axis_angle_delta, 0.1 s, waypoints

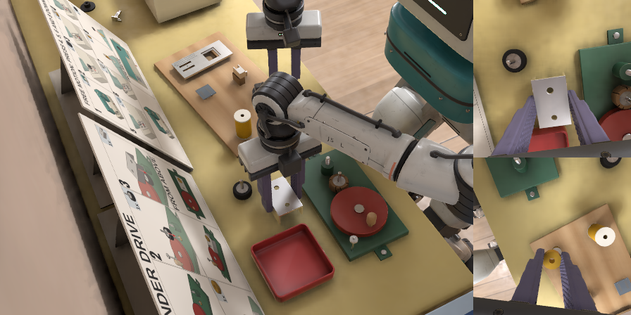R 379 -90 99, 0 0 -100, 87 -49 0, 25. L 493 95 38, 0 0 -100, -100 4 0, 47. Base. Camera 776 627 931, -22 -58 -79, -89 45 -8

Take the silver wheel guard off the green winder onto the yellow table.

right position: 0.0 0.1 0.0; gripper: 0.0
left position: 0.1 0.0 -0.7; rotation: -0.22 -0.15 0.96 0.4; gripper: 3.7
base: -0.1 0.0 0.0
